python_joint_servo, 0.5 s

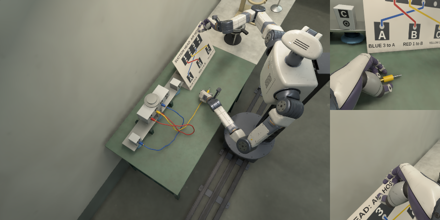R joints 14 72 -8 135 21 -100 139, 499 -440 326, 77 1 -64, 0 -100 0, 16, tips 15 25 124, 15 69 125, 6 44 74, -10 40 66, -21 39 60. L joints 25 20 -61 95 45 -37 41, 428 -116 14, -29 -62 -73, -90 43 0, 16, tips 16 -25 124, 15 -69 125, 6 -43 74, -10 -40 66, -21 -39 59. Torso joints 748. Base. Camera 593 781 1549, 8 -44 -90, -100 -5 -7
right.servo_j([0.243, 1.250, -0.132, 2.348, 0.373, -1.737, 2.426])
right.gripper.move(0.016)
right.move_thumb(0.015, 0.025, 0.124)
right.move_index(0.015, 0.069, 0.125)
right.move_middle(0.006, 0.044, 0.074)
right.move_ring(-0.010, 0.040, 0.066)
right.move_little(-0.021, 0.039, 0.060)
left.servo_j([0.445, 0.352, -1.068, 1.661, 0.779, -0.652, 0.721])
left.gripper.move(0.016)
left.move_thumb(0.016, -0.025, 0.124)
left.move_index(0.015, -0.069, 0.125)
left.move_middle(0.006, -0.043, 0.074)
left.move_ring(-0.010, -0.040, 0.066)
left.move_little(-0.021, -0.039, 0.059)
torso.move(0.748)
base.move(0.000, 0.000, 0.000)

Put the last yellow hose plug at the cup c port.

right.servo_j([0.245, 1.249, -0.134, 2.346, 0.373, -1.737, 2.425])
right.move_index(0.015, 0.068, 0.125)
left.servo_j([0.444, 0.351, -1.070, 1.653, 0.779, -0.648, 0.718])
left.gripper.move(0.006)
left.move_thumb(0.015, -0.032, 0.125)
left.move_index(0.015, -0.062, 0.126)
left.move_little(-0.021, -0.039, 0.060)
